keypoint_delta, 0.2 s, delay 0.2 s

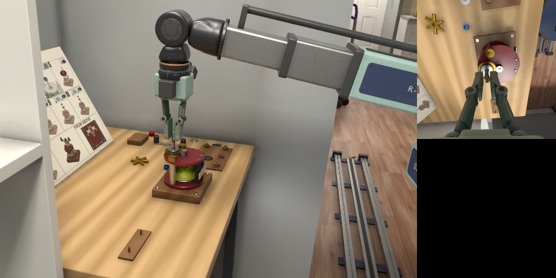R -64 329 874, 0 100 0, 95 0 -31, 12. Base. Camera 466, 2 36 93, 100 -4 0

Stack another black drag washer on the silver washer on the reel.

R526507560478499513524500501 B500500500
